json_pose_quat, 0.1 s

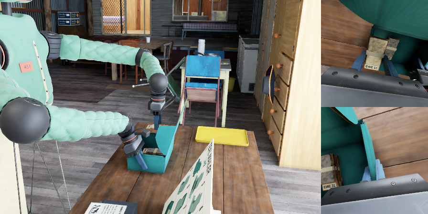R 696 -76 28, 47 1 -88, 4 -100 0, 9. L 698 139 129, 0 1 -100, 3 -100 -1, 49. Base. Camera 1018 -1161 646, -22 93 -30, 97 23 1
{"right": {"position": [0.696, -0.076, 0.028], "rotation": [0.003, -0.971, -0.019, -0.240], "gripper": 0.009}, "left": {"position": [0.698, 0.139, 0.129], "rotation": [0.003, -1.000, -0.016, 0.002], "gripper": 0.049}, "base": [0.000, 0.000, 0.000]}

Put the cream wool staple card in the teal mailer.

{"right": {"position": [0.696, -0.076, 0.025], "rotation": [0.003, -0.970, -0.020, -0.240], "gripper": 0.000}, "left": {"position": [0.695, 0.087, 0.118], "rotation": [0.002, -1.000, -0.015, 0.001], "gripper": 0.041}}
